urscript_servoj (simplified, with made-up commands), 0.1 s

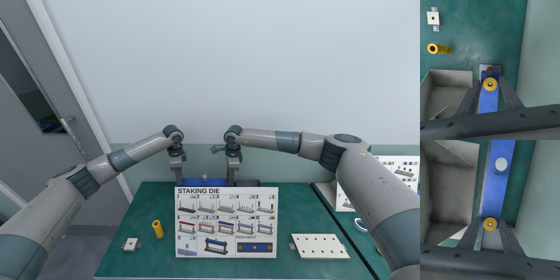R joints 86 25 -95 88 -94 83 -26, 653 -105 979, 0 0 -100, 100 0 0, 46. L joints 69 27 -69 89 71 -101 -23, 658 150 980, 0 1 -100, 98 18 0, 47. Torso joints 804. Base. Camera 147 -1 1549, 84 -1 -55, -1 -100 0
right: servoj([1.4927, 0.4334, -1.6599, 1.5426, -1.6456, 1.4476, -0.4492])
right: rq_move(164)
left: servoj([1.2112, 0.4767, -1.2040, 1.5585, 1.2332, -1.7587, -0.4015])
left: rq_move(162)
set_torso([0.804])
set_base([0.000, 0.000, 0.0000])

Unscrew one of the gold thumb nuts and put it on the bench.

left: servoj([1.2115, 0.4759, -1.2039, 1.5556, 1.2335, -1.7586, -0.4033])
left: rq_move(166)
